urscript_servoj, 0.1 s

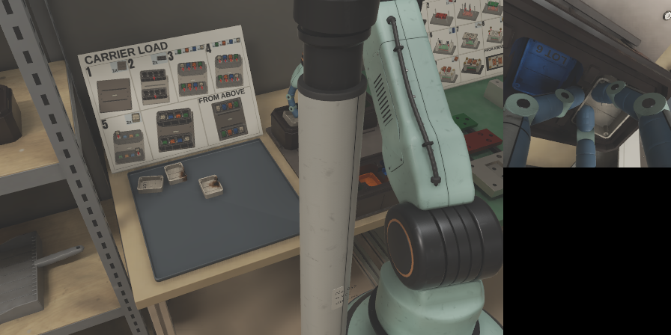R joints 13 41 77 11 57 -109, 570 -97 69, 0 14 -99, 1 99 14, 11, tips 0 -12 145, 13 5 146, -13 6 146. Torso joints 280. Base. Camera -282 371 744, 70 -26 -67, -37 -93 -2
servoj([0.2234, 0.7128, 1.3462, 0.1994, 0.9903, -1.8948])
rq_move(235)
set_thumb([0.000, -0.012, 0.145])
set_index([0.013, 0.005, 0.146])
set_middle([-0.013, 0.006, 0.146])
set_torso([0.280])
set_base([0.000, 0.000, 0.0000])

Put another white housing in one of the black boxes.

rq_move(220)
set_thumb([0.000, -0.018, 0.147])
set_index([0.015, 0.009, 0.147])
set_middle([-0.015, 0.009, 0.147])
